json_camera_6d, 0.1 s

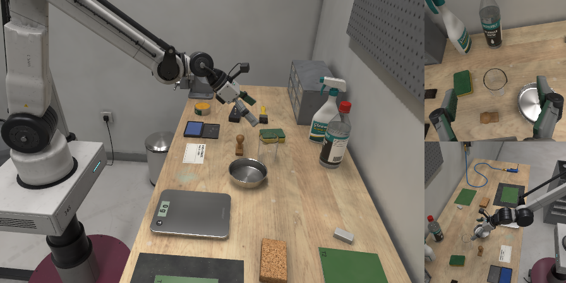R 146 -94 1013, 74 58 34, -5 55 -83, 126. Camera 1558, 1 -83 -56
{"arm": {"position": [0.146, -0.094, 1.013], "rotation": [0.675, -0.592, -0.439, -0.053, 0.555, -0.830], "gripper": 0.126}}

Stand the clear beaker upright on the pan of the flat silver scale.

{"arm": {"position": [0.146, -0.089, 1.016], "rotation": [0.675, -0.592, -0.440, -0.053, 0.556, -0.830], "gripper": 0.126}}
